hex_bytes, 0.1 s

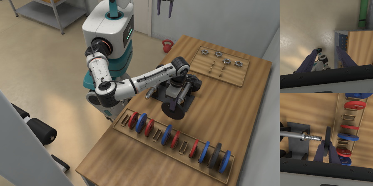R 151 836 633, 0 100 0, -51 0 -86, 15. L 168 829 1474, 0 100 0, 91 0 -41, 75. Base. Camera 988, -1 76 65, 100 1 0

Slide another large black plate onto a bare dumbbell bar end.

7FF7FA874800800800FFF8008008008008008006AD800800800
